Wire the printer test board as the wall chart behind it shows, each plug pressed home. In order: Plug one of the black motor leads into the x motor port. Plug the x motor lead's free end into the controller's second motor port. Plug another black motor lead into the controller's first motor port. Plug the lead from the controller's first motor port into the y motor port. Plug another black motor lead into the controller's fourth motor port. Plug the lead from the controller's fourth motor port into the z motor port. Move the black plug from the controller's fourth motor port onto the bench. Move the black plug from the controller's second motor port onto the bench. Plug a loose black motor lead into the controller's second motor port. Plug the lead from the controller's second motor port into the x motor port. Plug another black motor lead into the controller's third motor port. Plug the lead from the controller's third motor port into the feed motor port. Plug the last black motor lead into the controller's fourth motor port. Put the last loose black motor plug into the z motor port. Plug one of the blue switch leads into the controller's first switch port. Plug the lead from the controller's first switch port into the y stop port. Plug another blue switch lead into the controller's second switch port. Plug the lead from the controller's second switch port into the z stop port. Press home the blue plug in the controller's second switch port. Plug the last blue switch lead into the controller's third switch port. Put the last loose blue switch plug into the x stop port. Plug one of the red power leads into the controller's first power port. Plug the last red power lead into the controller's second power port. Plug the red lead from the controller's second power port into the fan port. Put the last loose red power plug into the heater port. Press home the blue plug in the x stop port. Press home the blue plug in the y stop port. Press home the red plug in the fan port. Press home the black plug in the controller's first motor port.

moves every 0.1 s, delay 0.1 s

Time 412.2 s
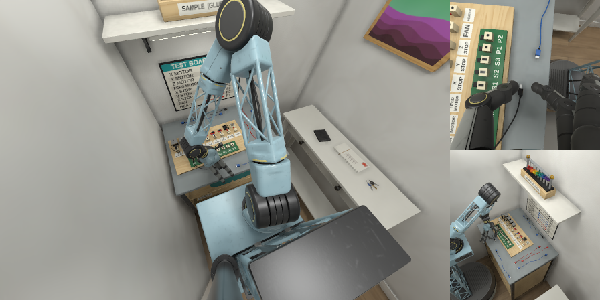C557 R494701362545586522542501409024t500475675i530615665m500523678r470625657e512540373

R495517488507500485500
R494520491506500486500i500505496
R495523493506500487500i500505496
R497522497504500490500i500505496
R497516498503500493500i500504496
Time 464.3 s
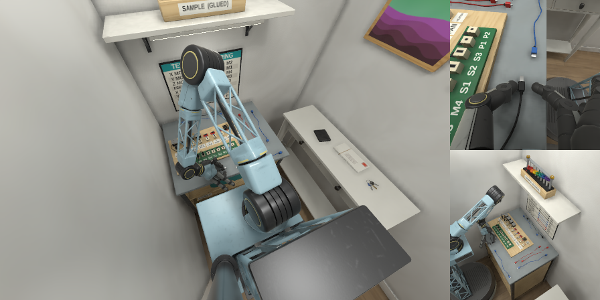C557 R498718356565569532543501410026t500474676i530624657m500524678r470623658e482569382

Rt500501500
R500500501
R500499503
R499499505
R499500505
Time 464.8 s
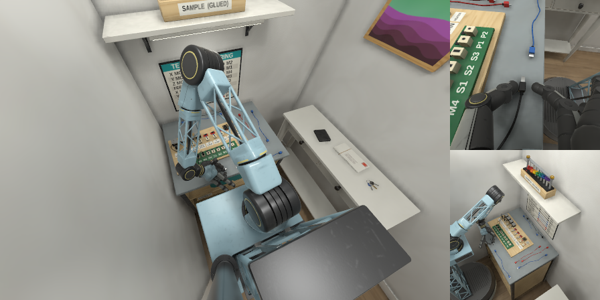C557 R498718356565569531543500410025t500475676i530624657m500524678r470623658e483569382

R498500505
R498499504
R498498504
R499497503
R499497504
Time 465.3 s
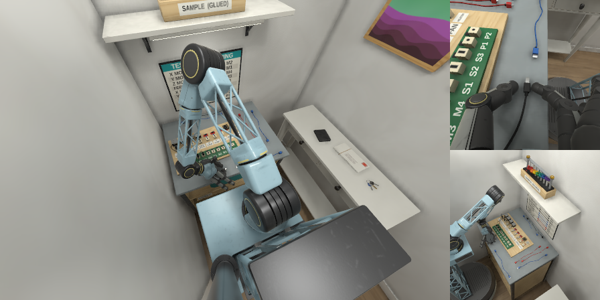C557 R497718358565570531543500410025t500475676i530624657m500524678r470623658e484567382

R499497504
R499497504
R499497504
R499498504
R498498504
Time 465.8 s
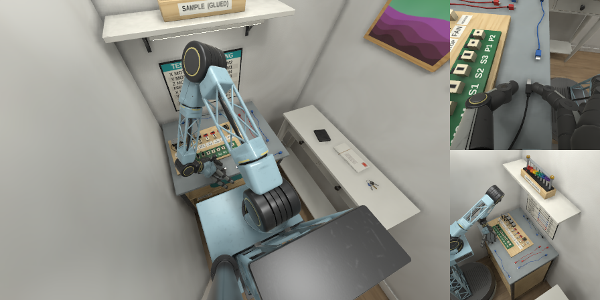C557 R497716360565570531543500410025t500475676i530624657m500524678r470623658e485566382

R498499503
R499499503
hold
hold
hold
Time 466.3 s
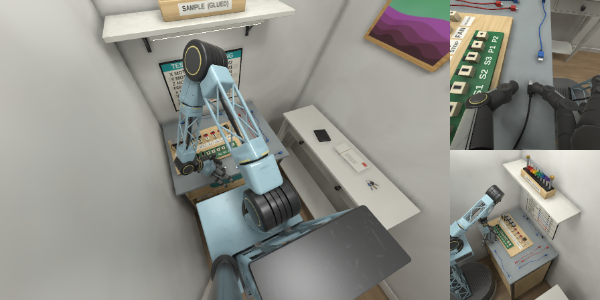C557 R496716362565570531543500410025t500475676i530624657m500524678r470623658e486565382

R500500498
R501501495e500503502
R502503494
R503504495
R502505498
